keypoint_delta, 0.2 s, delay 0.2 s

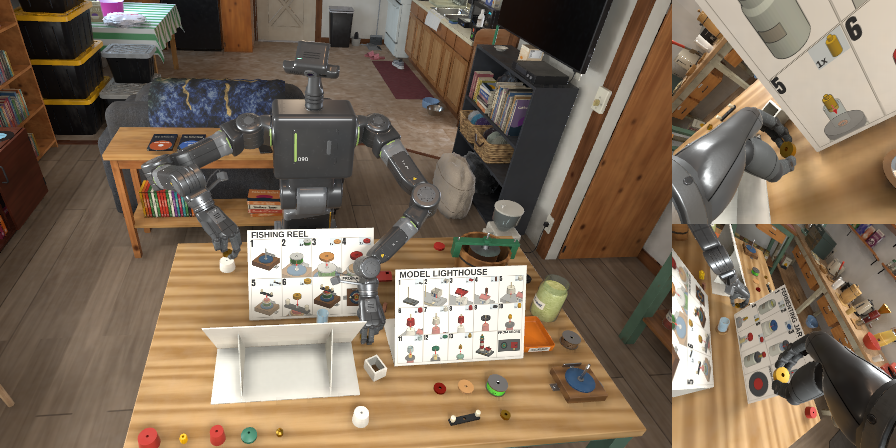R -252 812 977, 1 100 -1, 83 -2 -56, 18, tips 15 29 124, 24 60 125, 6 63 126, -10 43 56, -22 42 51. L 155 1119 956, 1 100 -2, -18 2 98, 19, tips 15 -29 124, 23 -63 125, 6 -62 125, -10 -40 58, -21 -40 53. Base. Camera 1161, 3 58 81, 100 -6 0

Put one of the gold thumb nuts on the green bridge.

R500500500512500491487501508t500515496i499495498m499491496r500499500l500500500 L490413526502500484496501514t501489497i499506498m499507497r500499498l500499499 B500500500
